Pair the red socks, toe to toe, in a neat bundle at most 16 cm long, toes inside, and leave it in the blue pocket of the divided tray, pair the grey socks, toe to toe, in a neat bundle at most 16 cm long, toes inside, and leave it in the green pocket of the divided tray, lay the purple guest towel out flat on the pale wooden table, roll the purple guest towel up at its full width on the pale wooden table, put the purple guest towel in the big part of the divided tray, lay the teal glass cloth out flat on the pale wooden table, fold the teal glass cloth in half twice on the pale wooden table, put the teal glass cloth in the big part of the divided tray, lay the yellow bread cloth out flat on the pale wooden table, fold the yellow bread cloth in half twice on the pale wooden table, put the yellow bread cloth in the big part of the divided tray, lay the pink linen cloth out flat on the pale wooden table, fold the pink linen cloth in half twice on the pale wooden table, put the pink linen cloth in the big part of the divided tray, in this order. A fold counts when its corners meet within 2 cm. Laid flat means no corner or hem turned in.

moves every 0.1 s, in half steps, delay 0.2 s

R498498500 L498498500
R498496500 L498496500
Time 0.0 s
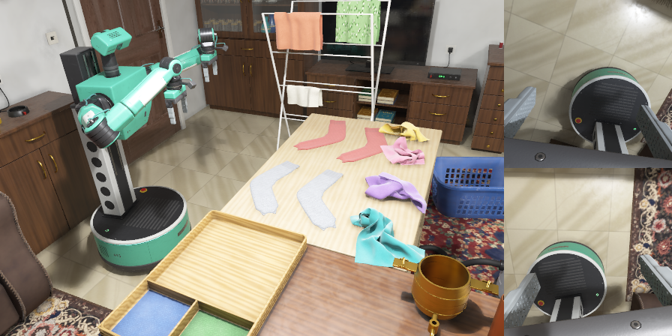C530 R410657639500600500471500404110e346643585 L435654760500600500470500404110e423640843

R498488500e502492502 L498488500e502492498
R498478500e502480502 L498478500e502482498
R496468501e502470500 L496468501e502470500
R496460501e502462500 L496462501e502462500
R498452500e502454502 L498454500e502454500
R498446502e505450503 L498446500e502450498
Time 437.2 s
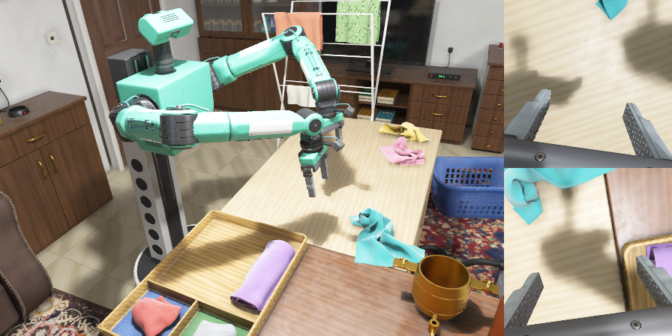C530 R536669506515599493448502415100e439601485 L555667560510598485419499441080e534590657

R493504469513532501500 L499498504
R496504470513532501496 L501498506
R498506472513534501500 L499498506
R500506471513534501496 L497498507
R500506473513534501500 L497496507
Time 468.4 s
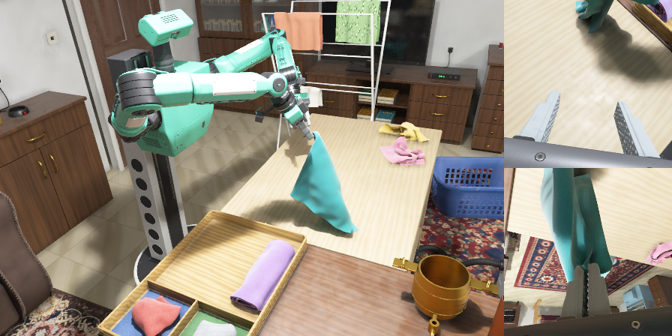C530 R531630529555583507486501599002e415572486 L532661603513571431402499480060e518608733

R461424545502494489500 L461510508483514497500
R462424543502496489500 L462510506483512497500
R471438535502496491500 L468508503485510497500
R476456523 L476506501489508498500
R488476511502498498500 L486502501
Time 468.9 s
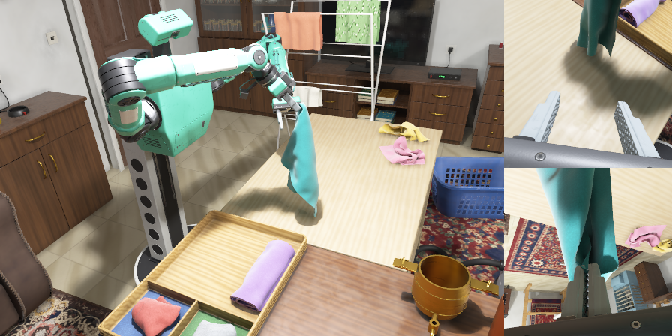C530 R522611540562578511482501598002e407566487 L523663605506560420400499491060e514615740

R495490503
hold
L498498498
hold
hold
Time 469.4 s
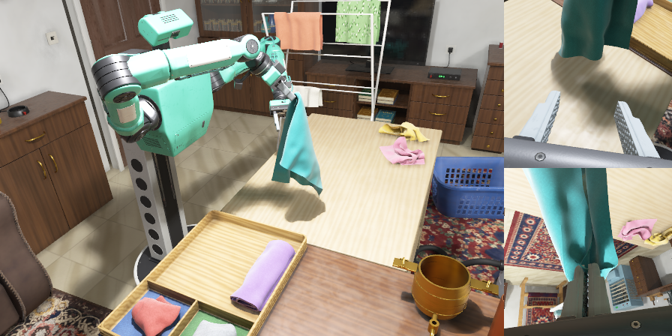C530 R520607542563577512481500598002e405565487 L521664605504557418400499494060e513616741

R498500498 L498498498
L497500497
hold
L496498499
R496498499
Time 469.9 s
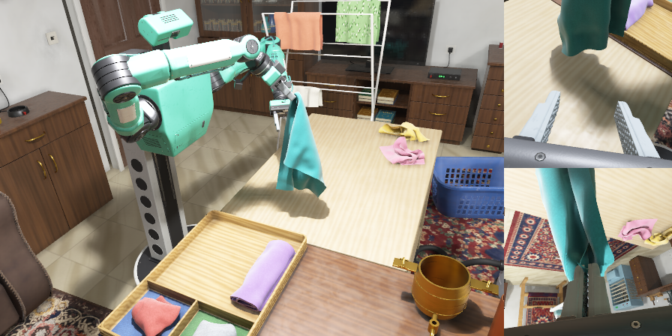C530 R520607542563577512481500598002e406566487 L521664605504557418400499494060e513615741

hold
hold
hold
hold
hold
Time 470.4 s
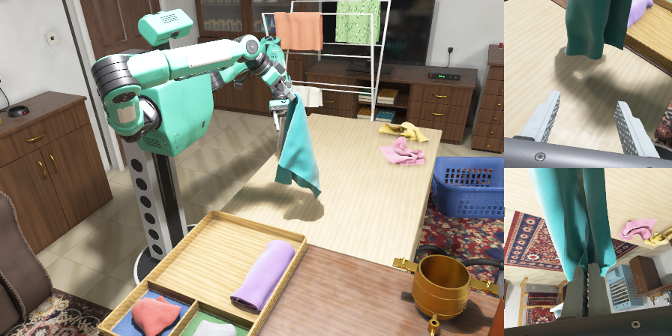C530 R520607542563577512481500598002e405566487 L520664605504557418400499494060e513615741

hold
hold
hold
hold
hold
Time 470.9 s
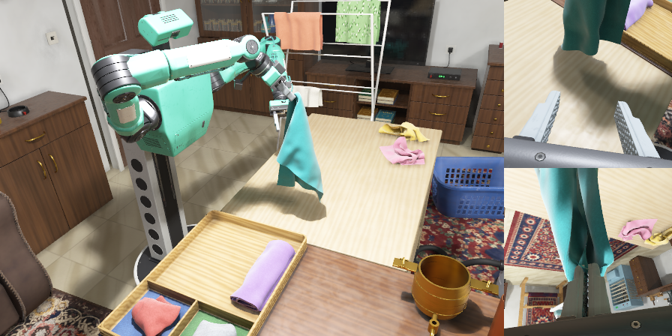C530 R520607542563577512481500598002e405566487 L520664605504557418400499494060e513615741

hold
hold
hold
hold
hold
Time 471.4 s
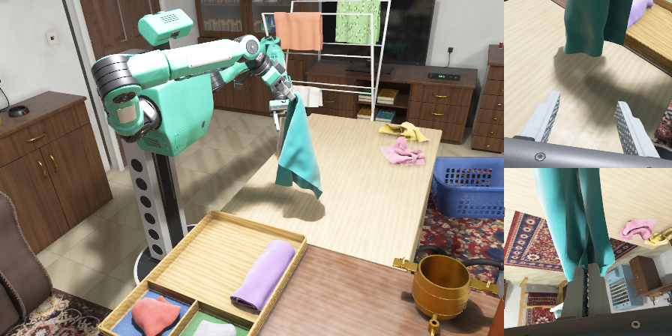C530 R520607542563577512481500598002e405566487 L520664605504557418400499494060e513615741

hold
hold
hold
hold
hold
